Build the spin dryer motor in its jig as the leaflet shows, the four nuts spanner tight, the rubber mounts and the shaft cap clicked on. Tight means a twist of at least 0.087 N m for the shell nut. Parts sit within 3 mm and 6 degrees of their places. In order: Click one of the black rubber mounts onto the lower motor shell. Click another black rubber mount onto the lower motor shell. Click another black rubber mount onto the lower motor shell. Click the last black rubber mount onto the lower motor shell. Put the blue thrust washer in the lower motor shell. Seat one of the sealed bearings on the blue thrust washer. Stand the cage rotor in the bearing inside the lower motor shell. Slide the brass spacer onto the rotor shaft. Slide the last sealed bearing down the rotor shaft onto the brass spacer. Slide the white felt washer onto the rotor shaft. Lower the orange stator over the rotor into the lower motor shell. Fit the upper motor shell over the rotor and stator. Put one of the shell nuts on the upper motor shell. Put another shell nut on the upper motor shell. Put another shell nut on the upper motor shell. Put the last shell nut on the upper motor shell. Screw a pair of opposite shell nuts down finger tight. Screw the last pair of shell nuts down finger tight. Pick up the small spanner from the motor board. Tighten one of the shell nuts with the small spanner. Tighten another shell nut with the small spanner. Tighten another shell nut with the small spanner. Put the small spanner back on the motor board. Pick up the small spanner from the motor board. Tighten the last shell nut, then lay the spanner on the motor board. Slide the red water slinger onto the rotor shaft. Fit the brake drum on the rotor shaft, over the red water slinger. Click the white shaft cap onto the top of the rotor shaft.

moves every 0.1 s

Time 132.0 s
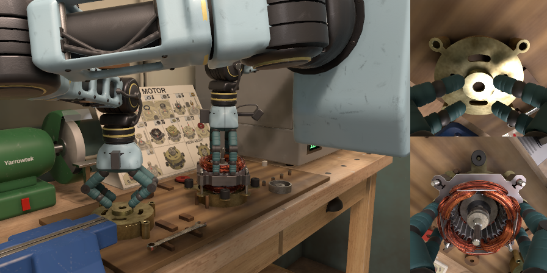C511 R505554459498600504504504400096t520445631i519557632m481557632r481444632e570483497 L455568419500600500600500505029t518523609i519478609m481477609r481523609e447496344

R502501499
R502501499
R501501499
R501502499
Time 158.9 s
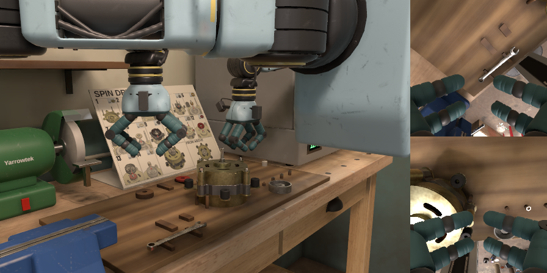C511 R521555478499600500573501569010t519487609i519513609m481513609r481487609e593485502 L470540410501600500600499504029t518523609i519477609m481477609r481523609e447486337

R541536536501496499500
R539537533501496499500
R536536530501496500500
R529531524
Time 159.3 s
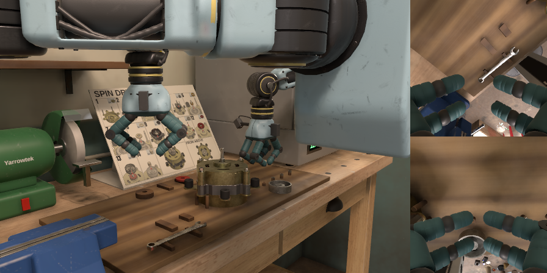C511 R534567490500600500569500572010t519487609i519513609m481513609r481487609e606489501 L470540410500600500600500504029t518523609i519477609m481477609r481523609e447487337

R522525517500498500500
R512515510
hold
hold
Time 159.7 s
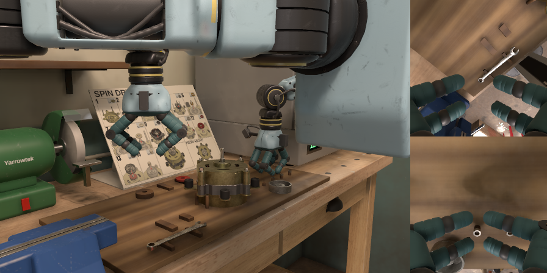C511 R540574495500600499568501573010t519487609i519513609m481513609r481487609e611491500 L470540410500600500600500504029t518523609i519477609m481477609r481523609e447487337

R501500499
hold
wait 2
R500499498
hold
